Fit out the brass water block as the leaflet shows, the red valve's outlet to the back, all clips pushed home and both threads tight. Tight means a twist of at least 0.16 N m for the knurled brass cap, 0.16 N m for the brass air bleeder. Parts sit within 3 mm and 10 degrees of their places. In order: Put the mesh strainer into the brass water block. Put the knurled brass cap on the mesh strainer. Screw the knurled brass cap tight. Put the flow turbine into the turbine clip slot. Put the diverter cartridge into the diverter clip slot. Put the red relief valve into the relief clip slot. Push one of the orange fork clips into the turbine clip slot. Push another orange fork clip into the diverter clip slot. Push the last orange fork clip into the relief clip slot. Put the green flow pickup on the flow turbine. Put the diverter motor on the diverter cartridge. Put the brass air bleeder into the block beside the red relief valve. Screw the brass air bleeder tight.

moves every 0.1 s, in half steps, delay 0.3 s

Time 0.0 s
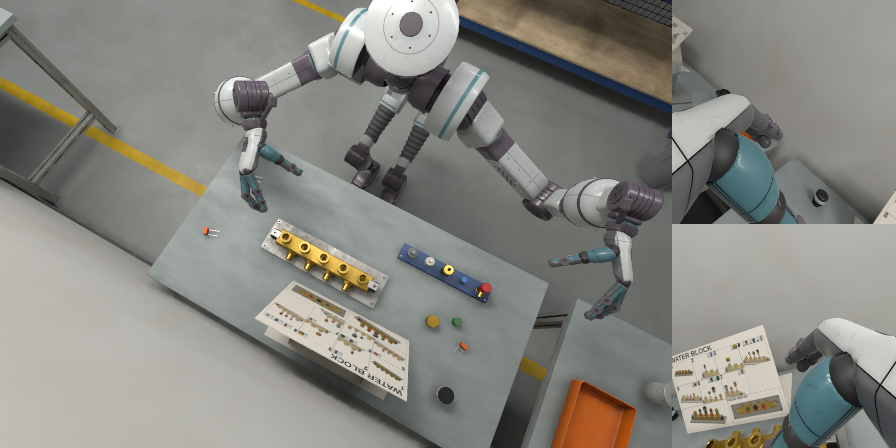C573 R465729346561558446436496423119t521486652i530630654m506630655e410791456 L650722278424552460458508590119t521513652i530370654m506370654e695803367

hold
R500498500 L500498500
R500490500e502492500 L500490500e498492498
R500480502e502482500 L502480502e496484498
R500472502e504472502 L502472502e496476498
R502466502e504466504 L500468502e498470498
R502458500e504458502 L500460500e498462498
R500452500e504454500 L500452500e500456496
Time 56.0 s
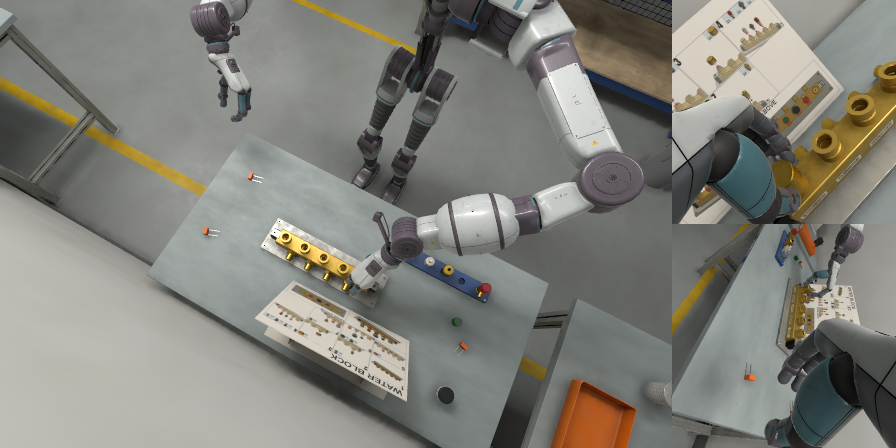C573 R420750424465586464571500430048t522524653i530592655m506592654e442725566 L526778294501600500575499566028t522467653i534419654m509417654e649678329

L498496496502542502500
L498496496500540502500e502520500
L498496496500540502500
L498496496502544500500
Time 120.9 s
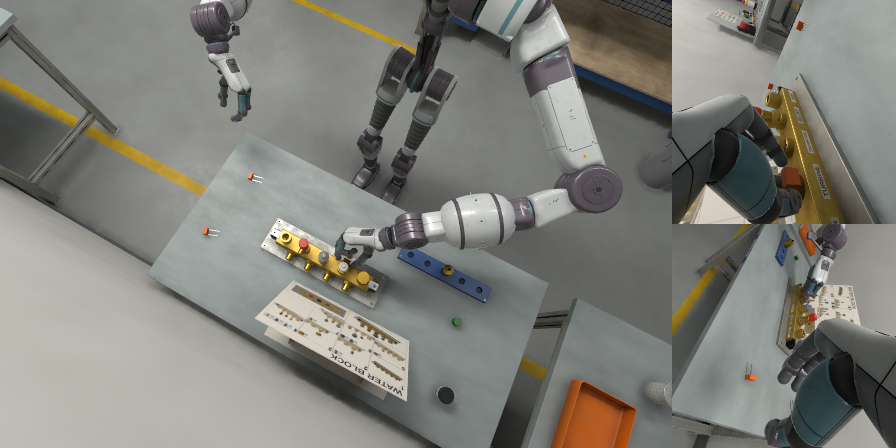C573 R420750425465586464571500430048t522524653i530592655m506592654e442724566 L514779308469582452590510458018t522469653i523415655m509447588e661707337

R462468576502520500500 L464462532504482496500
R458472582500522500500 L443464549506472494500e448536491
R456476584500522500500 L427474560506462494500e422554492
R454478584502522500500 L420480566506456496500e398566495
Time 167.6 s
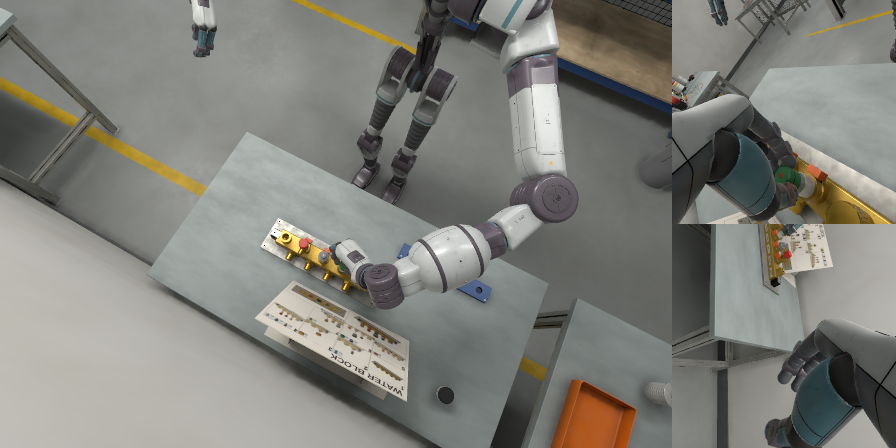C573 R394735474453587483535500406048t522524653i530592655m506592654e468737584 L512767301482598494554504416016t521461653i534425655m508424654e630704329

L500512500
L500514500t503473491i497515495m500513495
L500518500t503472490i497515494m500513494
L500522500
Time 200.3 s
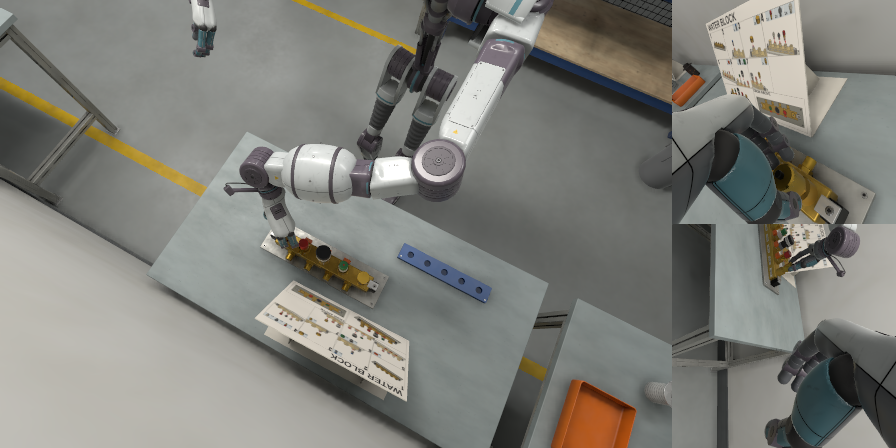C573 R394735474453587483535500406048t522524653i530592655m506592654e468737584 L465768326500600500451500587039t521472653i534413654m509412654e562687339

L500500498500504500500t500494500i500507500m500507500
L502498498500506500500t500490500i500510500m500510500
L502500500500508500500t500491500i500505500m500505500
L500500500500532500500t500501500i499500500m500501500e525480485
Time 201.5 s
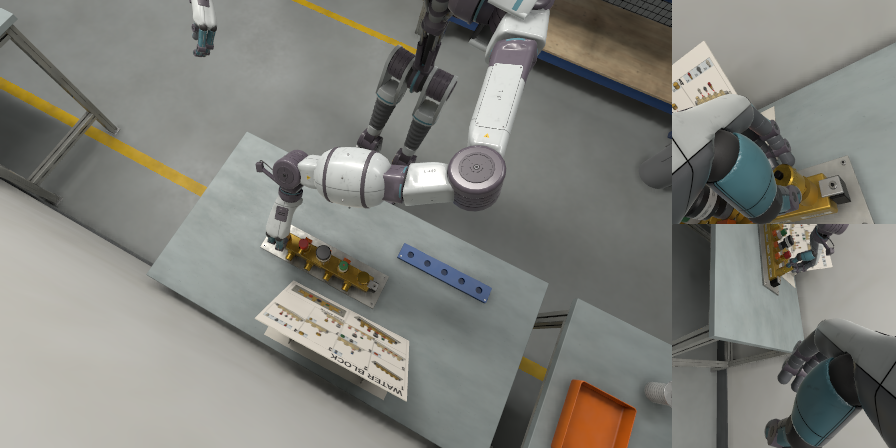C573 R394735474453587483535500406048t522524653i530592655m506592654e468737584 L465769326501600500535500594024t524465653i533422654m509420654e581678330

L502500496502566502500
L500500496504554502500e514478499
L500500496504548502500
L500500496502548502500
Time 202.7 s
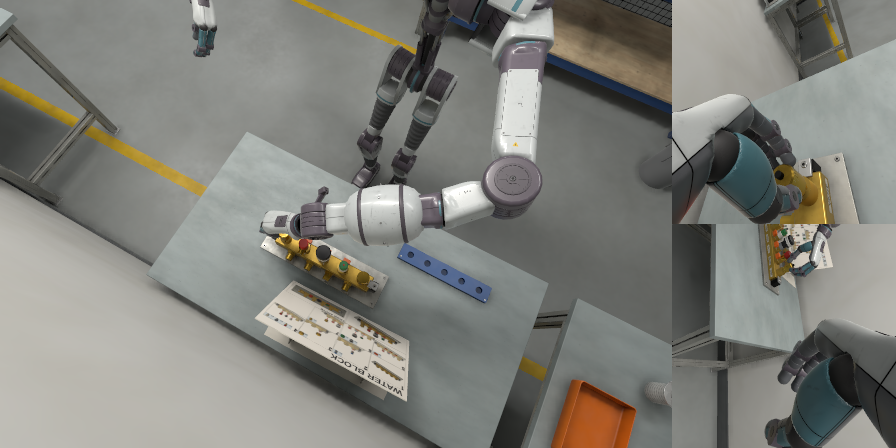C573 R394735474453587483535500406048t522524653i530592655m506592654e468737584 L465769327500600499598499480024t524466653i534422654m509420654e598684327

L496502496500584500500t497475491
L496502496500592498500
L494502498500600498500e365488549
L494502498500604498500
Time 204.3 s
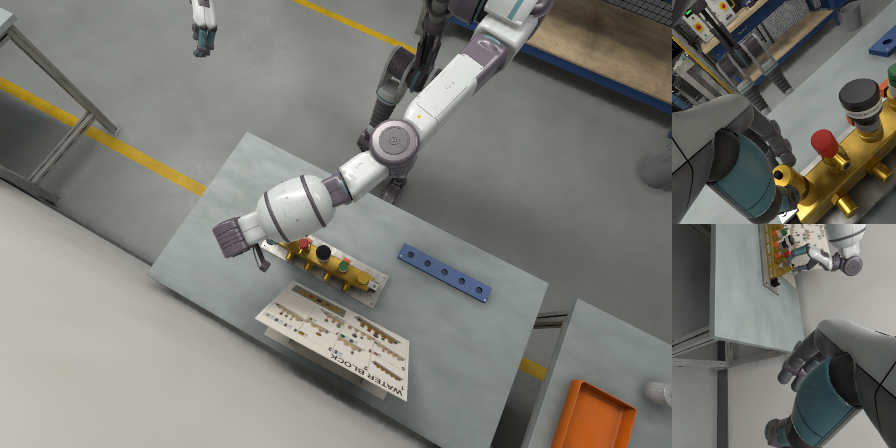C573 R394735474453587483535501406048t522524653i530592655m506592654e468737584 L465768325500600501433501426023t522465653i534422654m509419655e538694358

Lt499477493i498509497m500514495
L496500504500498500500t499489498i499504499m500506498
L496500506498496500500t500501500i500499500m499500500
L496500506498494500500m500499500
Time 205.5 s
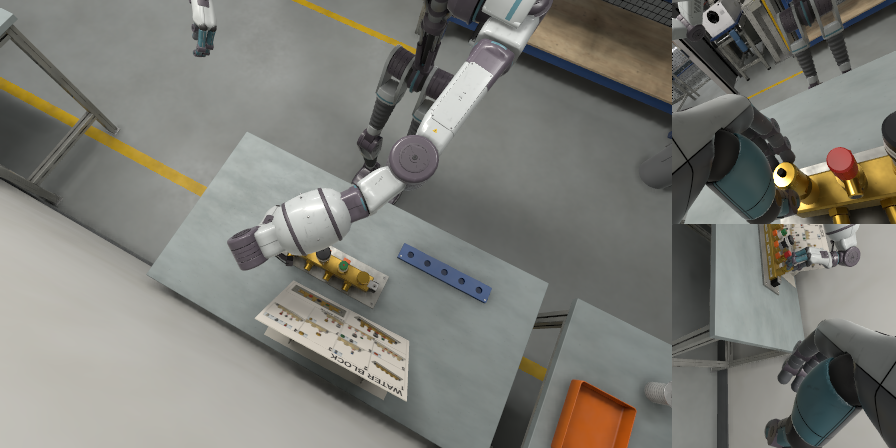C573 R394735474453587483535500406048t522524653i530592655m506592654e468737584 L464769326502600498486499401035t521470653i534416654m509414655e549697349

L502500502502400504500i500501500e630512457
L500500502502408506500e610482462
L500496500502420506500e584444466
L500498502502430504500e560418471
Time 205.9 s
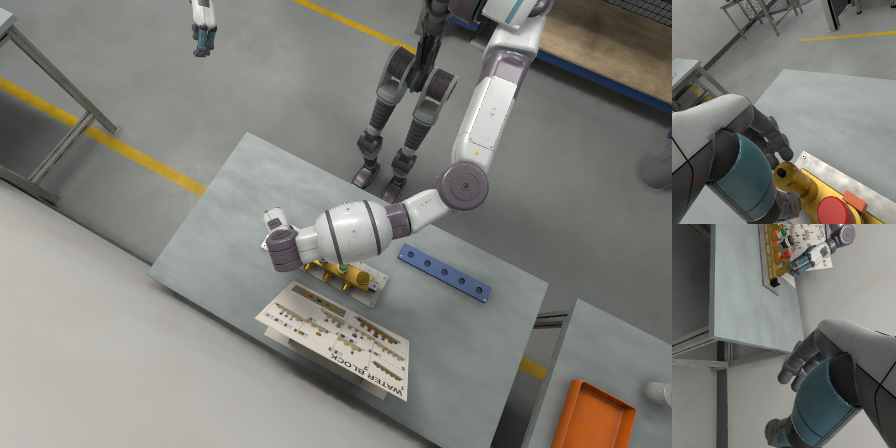C573 R394735474453587483535500406048t522524653i530592655m506592654e468737584 L465769326503600499559497420040t521472653i534412654m509412655e578702335

L502500502502436504500e541420478
L502502502500442504500
L500500500500448502500e512436493
L502500500500452502500e498430496
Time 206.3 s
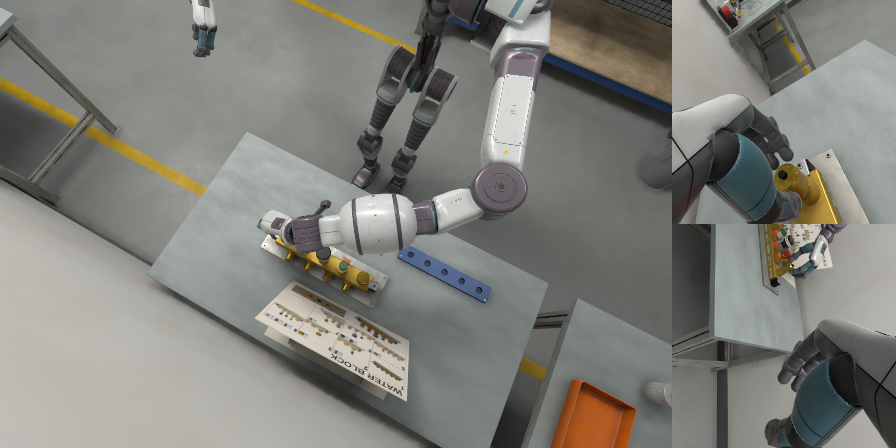C573 R394735474453587483535500406048t522524653i530592655m506592654e468737584 L465768326502600500594498465039t521472653i534412654m509412655e594691328

L500498500500452502500
L500500502500452500500
L502500502498452500500
L500500500498450500500
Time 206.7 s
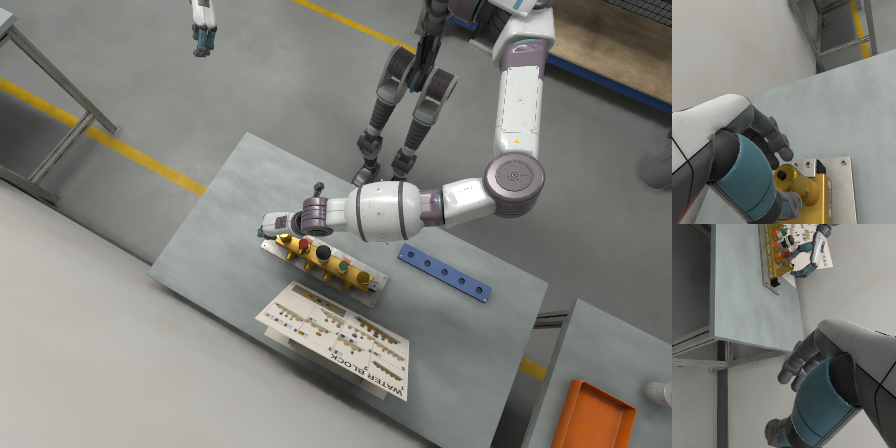C573 R394735474453587483535500406048t522524653i530592655m506592654e468737584 L465769326501600501600499504039t521472653i534412654m509412655e597677326

L500500500498450500500
L500502500498440500500e480512505
L498500500498424500500
L498498500498414500500e447516513
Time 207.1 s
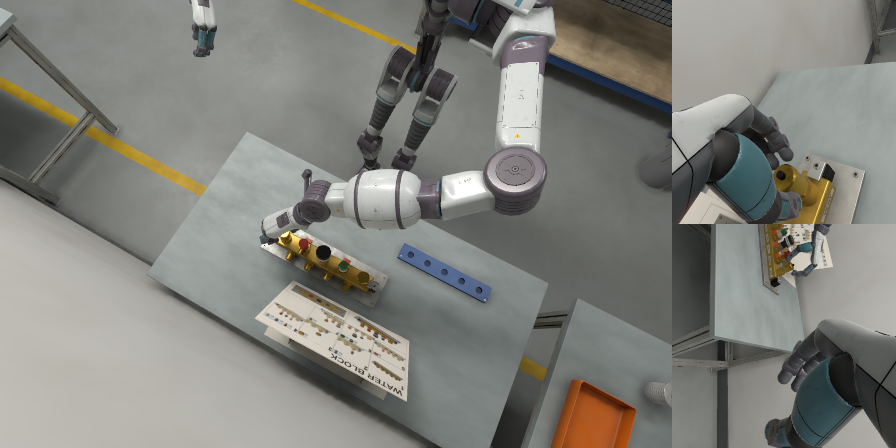C573 R394735474453587483535500406048t522524653i530592655m506592654e468737584 L465769326500600501592499539039t521472653i534412654m509412655e596672326

L498502502498404498500
L498502502498396498500e408518527
L498502502498394496500
L498500500498394496500e400526541
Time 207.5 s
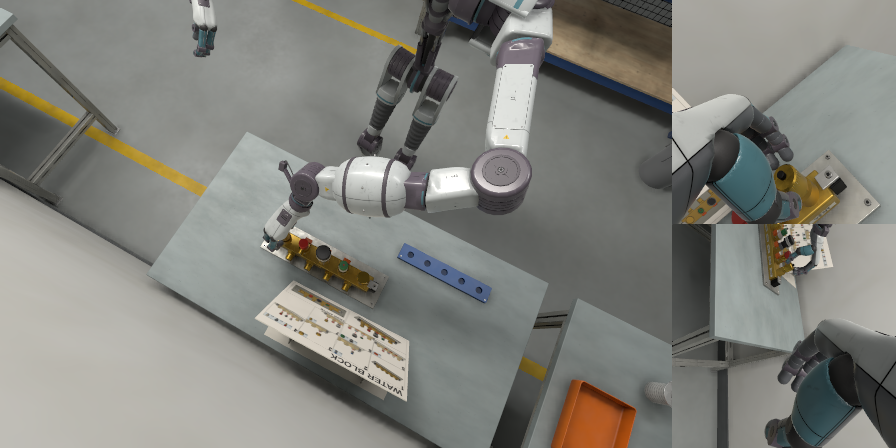C573 R394735474453587483535501406048t522524653i530592655m506592654e468737584 L465768326499600501556499583039t521472653i534412654m509412655e590675328

L500502502498394494500
L500500504498410494500
L502502506500450494500e450518527
L502500502
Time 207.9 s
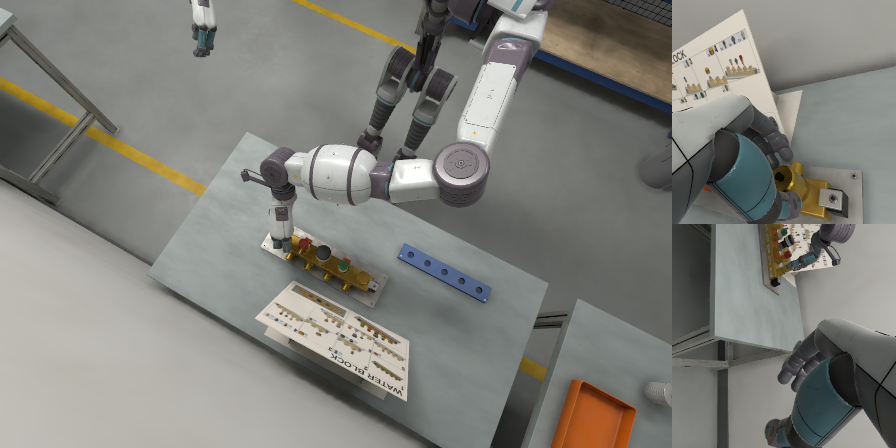C573 R394735474453587483535501406048t522524653i530592655m506592654e468737584 L465769325498600501481499598039t521472653i534412654m509412655e572681334

hold
hold
hold
L500500500500502500500m500502499
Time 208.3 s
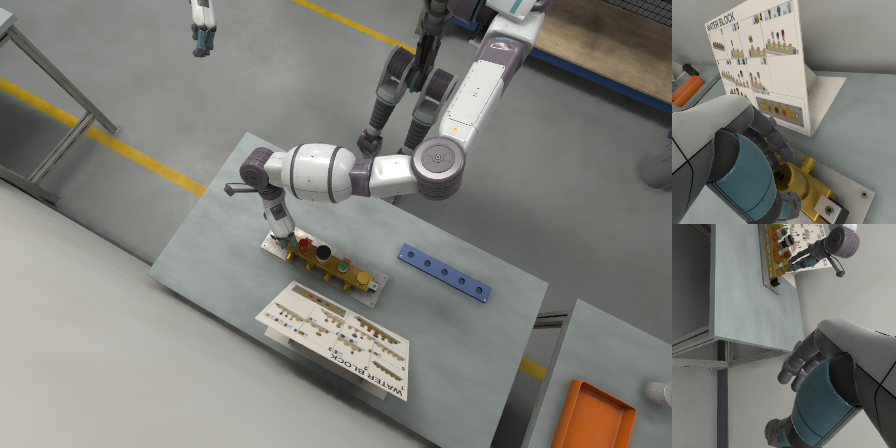C573 R394735474453587483535500406048t522524653i530592655m506592654e468737584 L464768326500600500451500587039t521472653i534412654m509412655e561685340

L500500500500506500500t500496500i500504500m500506499
L500500500500508500500t500493500i500507500m501509499
L502500500500514500500t500490500i500510500m501505500
L502500500500548500500t500496500i500505500m500504500
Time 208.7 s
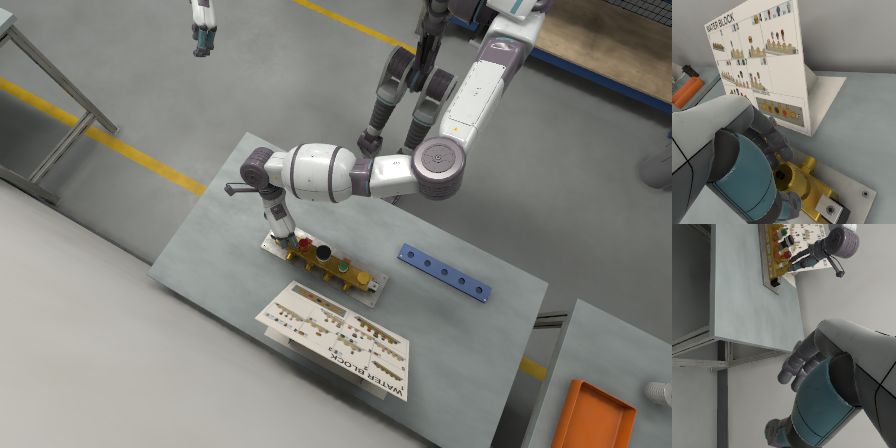C573 R394735474453587483535500406048t522524653i530592655m506592654e468737584 L465768326500600500452500588039t521472653i534413654m509413655e561685340

L500500498500584502500t500501500m500501500e570468464
L502500498500602502500t500491497i499504498m499505498
L502500500500606502500t501479494i499508497m499509496e596468461
L502500500502606502500t502471491i498511496m499513495
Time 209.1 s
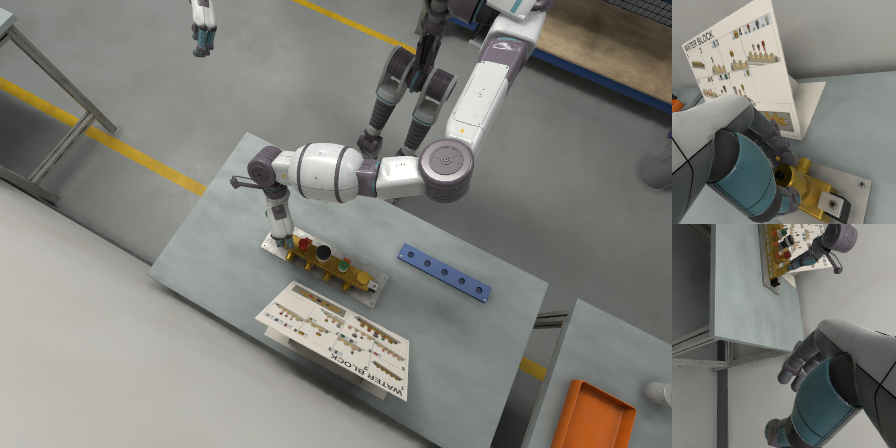C573 R394735474453587483535500406048t522524653i530592655m506592654e468737584 L465769326501600500476500597027t522467654i534420655m509419655e565683337

L502500498502606502500e594478471
L502498496502600502500t501473492i498511497
L502500496502592502500e557474485
L502500496504578502500t500473491e532462494
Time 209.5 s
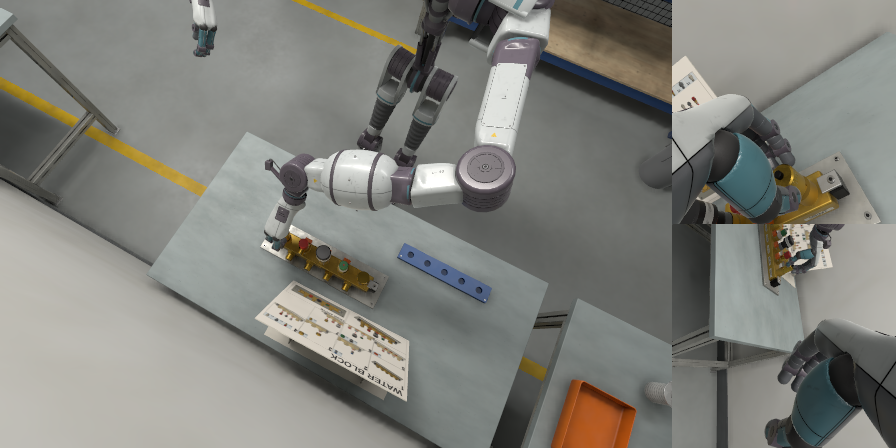C573 R394735474453587483535500406048t522524653i530592655m506592654e468737584 L465769327502600500551499586024t523465653i533422654m508420654e583677330

L502500496504562502500
L500500494502550502500
L500500494502546502500e504492498
L500498494502544502500t499474491i499512496
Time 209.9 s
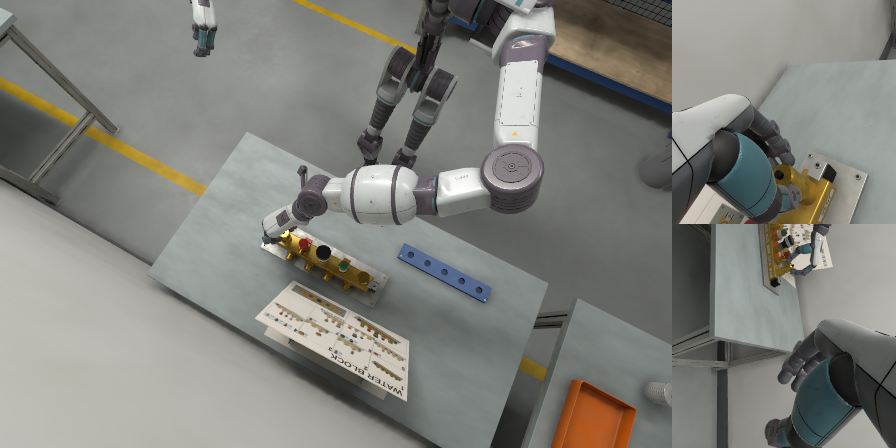C573 R394734474453587483535500406048t522524653i530592655m506592654e468737584 L465769327502600500592499538024t523465653i533421654m508420654e594670327

L498500494502544500500
L498500494502546500500e514570497
L498498494502546500500e512584501
L498498494502546500500e504586504
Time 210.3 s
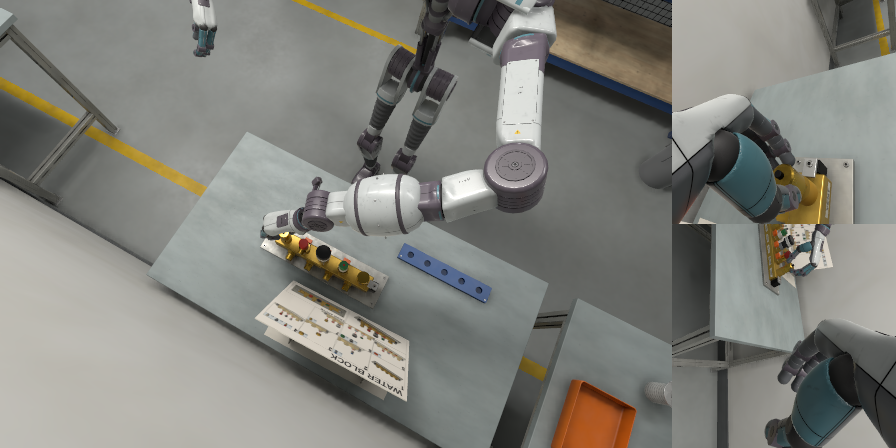C573 R394735475453587483535500406048t522524653i530592655m506592654e468737584 L465769327500600500600500505024t523465653i534422654m508420654e595669327

L496498496500552500500e491594512
L496498496500564500500e473606521
L498500494502574500500t498474491
L498500496502584500500
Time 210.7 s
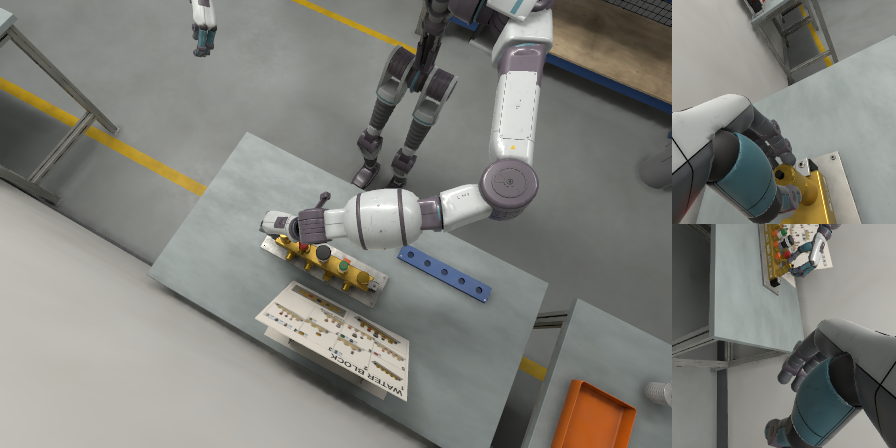C573 R394734474453587483535500406048t522524653i530592655m506592654e468737584 L465769327501600500596499471024t523465653i534422654m508420654e597684327

L496500496500592500500
L496500498500598498500
L494500498500602498500
L494500500500606498500e350472570
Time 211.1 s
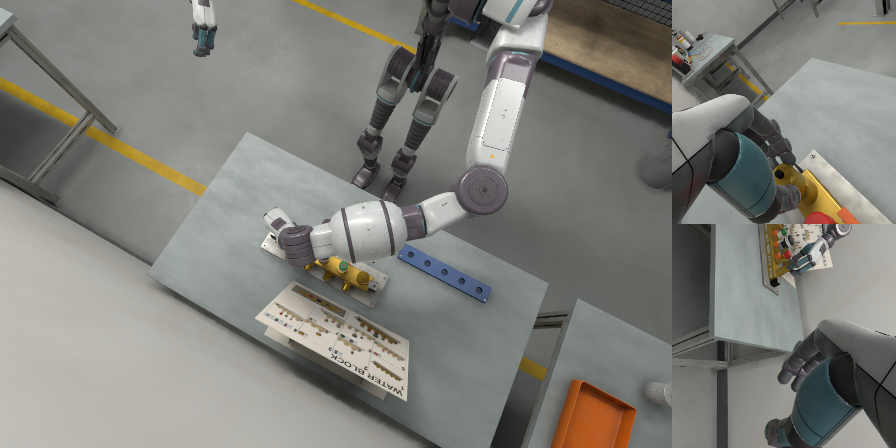C573 R394734474453587483535501406048t522524653i530592655m506592654e468737584 L465769326499600500564500423023t523465653i534422654m508420654e588700331

L494500500498606496500
L494500502496606496500
L496500502496606498500t498476492m500514494
L496500502498584498500
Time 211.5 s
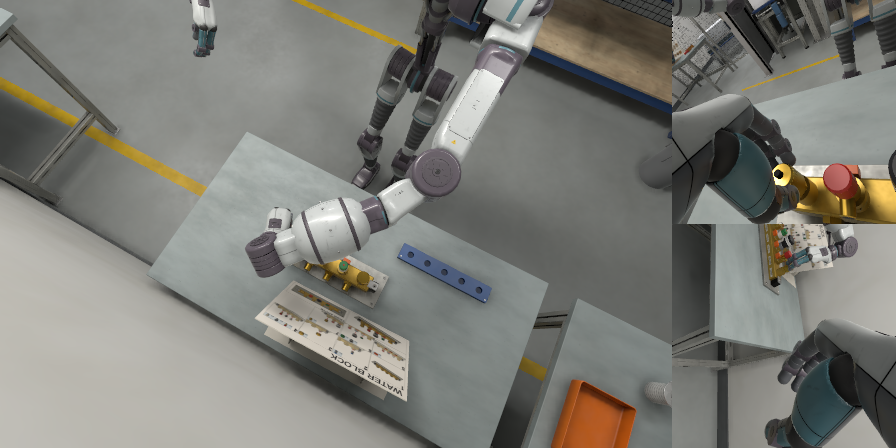C573 R394734474453587483535501406048t522524653i530592655m506592654e467737584 L465769325498600501493501400023t522464652i534421654m508419654e561699342

L496498504498542496500
hold
hold
hold
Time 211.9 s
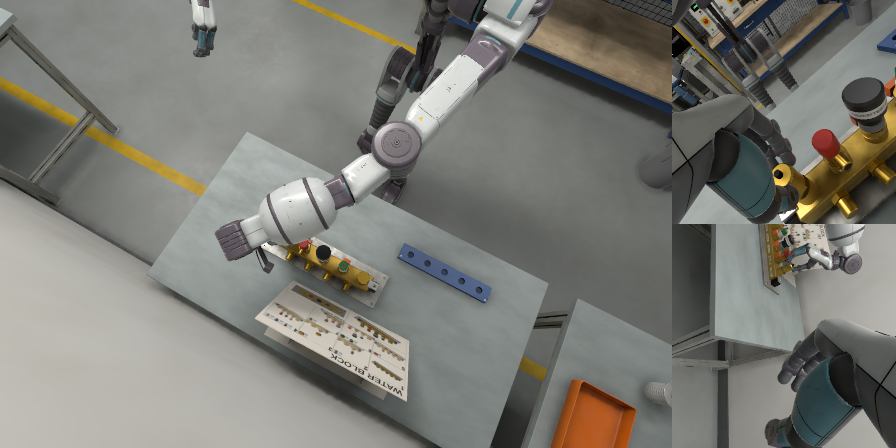C573 R394735474453587483535501406048t522524653i530592655m506592654e467737584 L465769325499600502434501425023t521464652i534422654m509419654e540695357

L498498504498498500500t500487497i499506499m500507498
L498498504498494500500t501500500i500499500m500501500
L498500504500494500500t500501500m500499500
L498500502500486500500
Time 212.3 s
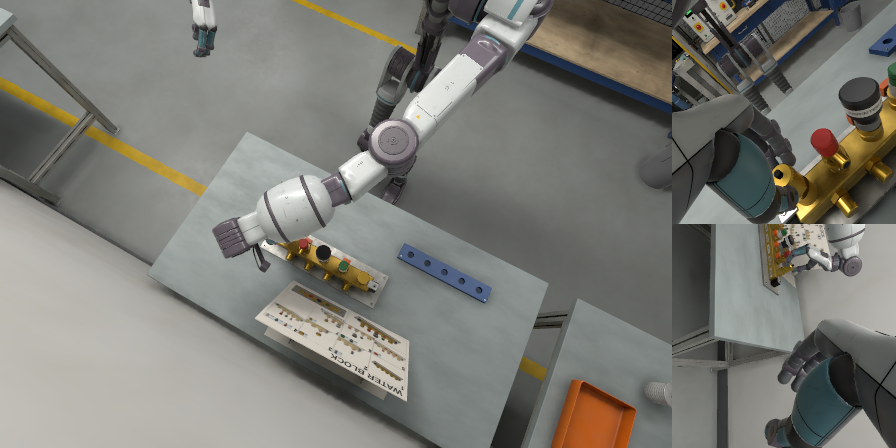C573 R394735474453587483535501406048t522524653i530592655m506592654e468737584 L465769325500600501433501426023t521464653i534422654m509419654e538695358

L498500502500452500500i500499500m500499500e532502472
L498500500500416500500t500500499m500499500
L500500498500398500500t500504500i500496500m500495500e606518423
L502500498502392502500t501506500i499494500
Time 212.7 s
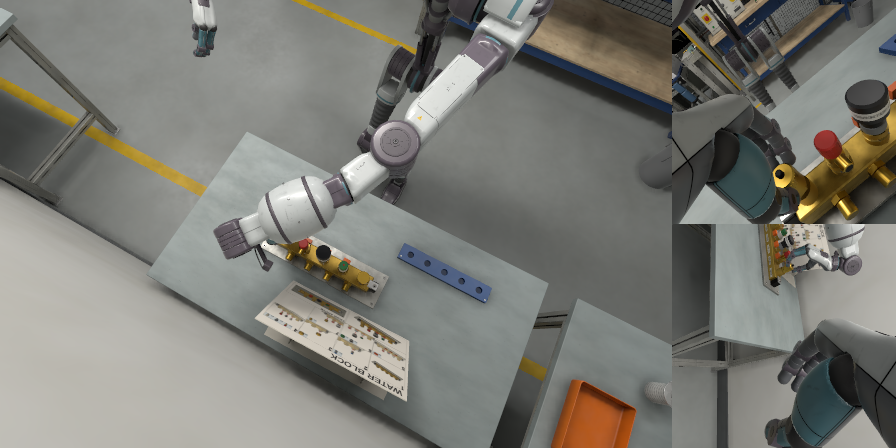C573 R394735474453587483535500406048t522524653i530592655m506592654e468737584 L465769326500600500441500419028t521467653i535420654m509418654e539695357

L504496498502392504500i498493500e644524421
L504496498502394504500t500502500i499497500
L502496500502398504500e639512447
L502502502502400504500
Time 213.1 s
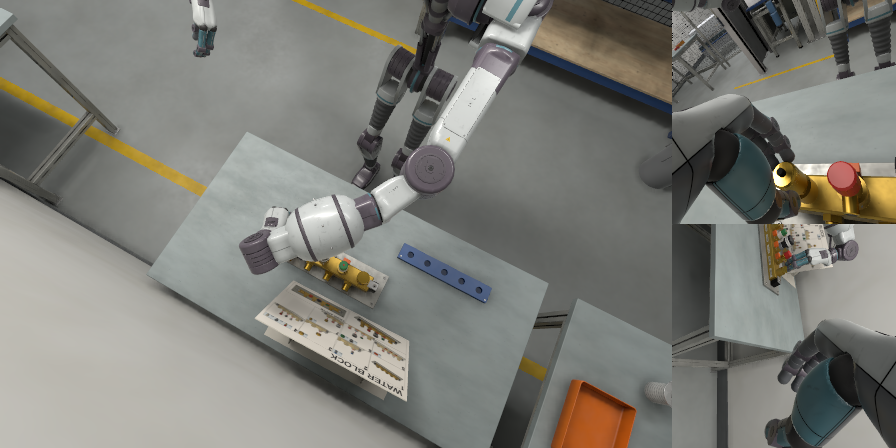C573 R394735474453587483535500406048t522524653i530592655m506592654e468737584 L464769326502600498512498401037t521471653i534414654m509413654e558698344

L500498502502410506500e606482464
L500496502502420506500e584464470
L500498502502428506500e557434475
L500502502502438504500e533412482
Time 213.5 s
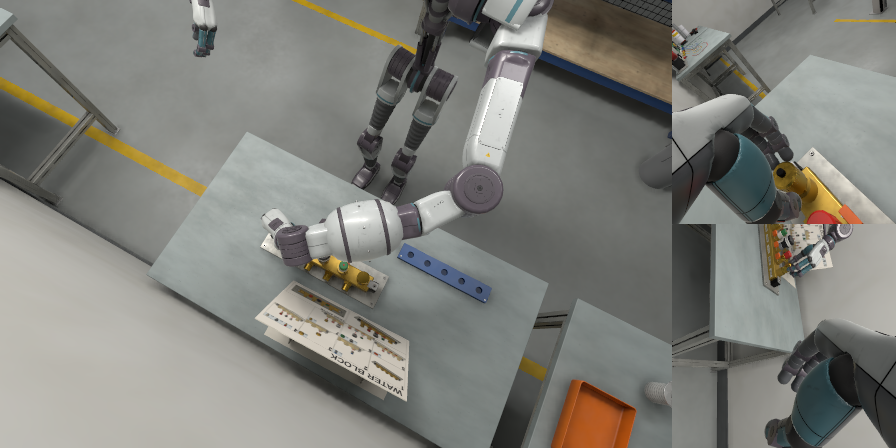C573 R394735474453587483535500406048t522524653i530592655m506592654e468737584 L465769326503600499576497435039t521472653i534412654m509413654e585700332

L500496500500446502500e513408489
L502500500498452502500
L502504502498454502500e494426498
L502500500500454502500
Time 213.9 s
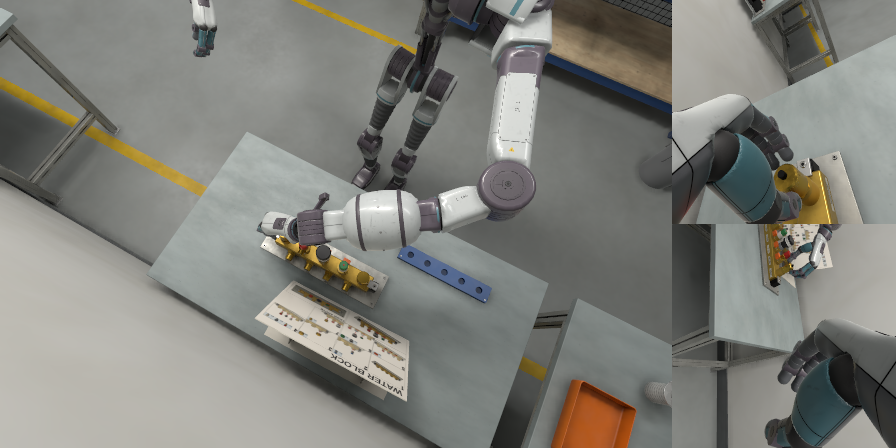C573 R394734474453587483535500406048t522524653i530592655m506592654e468737584 L465769326501600500598499480039t521472653i534412654m509413654e597687327

L500496500500454500500
L502502500500452500500e490480503
L498500500498452500500
L498498500498450500500
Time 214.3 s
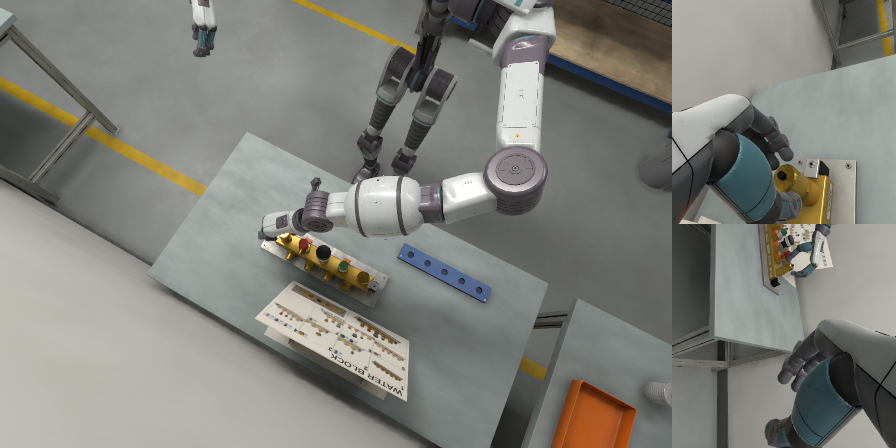C573 R394735474453587483535500406048t522524653i530592655m506592654e468737584 L465769326500600501599499515039t521472653i534412654m509413654e596671326

L500502502500436500500
L500500500498422500500e464518506
L498500500498412498500
L496500502498402498500e423516522
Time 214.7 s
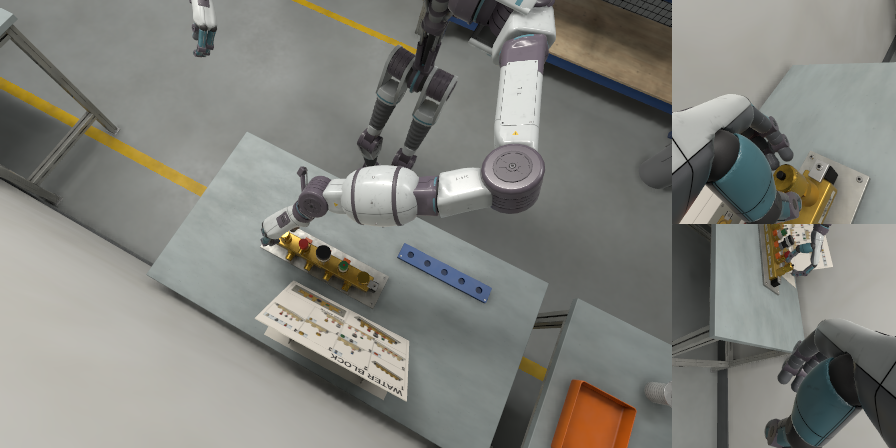C573 R394735474453587483535501406048t522524653i530592655m506592654e468737584 L465769326500600501586499551039t521472653i534412654m509413654e594670327

L498500502498396498500
L498498502498394496500e402520537
L500504502500394494500
L498500502498394496500e401534547
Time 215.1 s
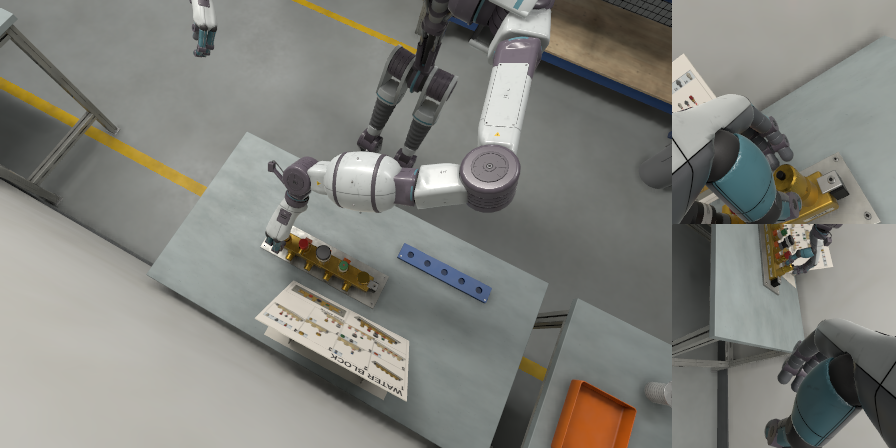C573 R394734474453587483535501406048t522524653i530592655m506592654e468737584 L465769326499600501535499594039t521472653i534412654m509413654e584675329

L502502504498416494500
L502500504498458494500
hold
L502500502500500498500
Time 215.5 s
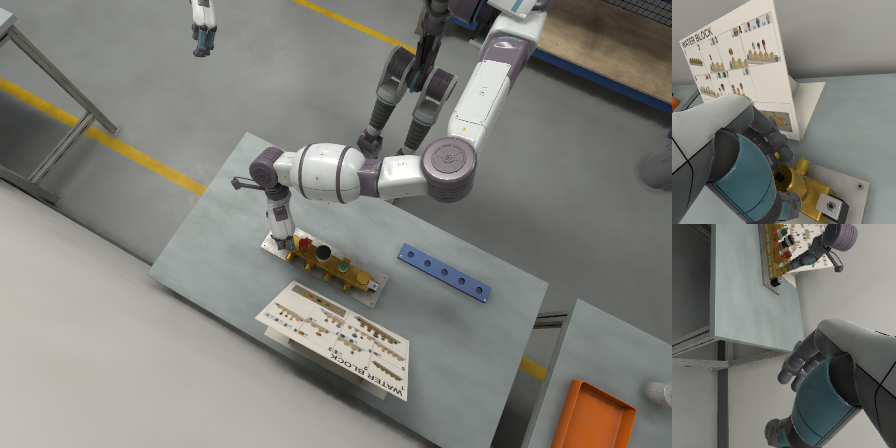C573 R394735474453587483535501406048t522524653i530592655m506592654e468737584 L464769326498600500460499592039t521472653i534412654m509413654e566681337

hold
L500502500t500497500i500502500m500504500
L500502500500504500500t500494500i500506500m500507500
L502502500500508500500t500491500i500509500
